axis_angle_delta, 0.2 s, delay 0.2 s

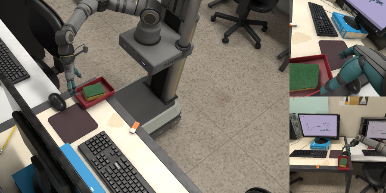R 557 95 98, -27 19 -94, 73 68 -7, 81, tips 13 -11 103, 18 89 104, 4 89 105. Camera 1035 928 1218, -48 -42 -77, -76 64 12

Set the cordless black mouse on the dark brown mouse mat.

position: 6.1 -1.9 0.0; rotation: -0.34 -0.20 -0.92 33.9; thumb: 0.0 0.0 0.0; middle: 0.0 0.0 0.0
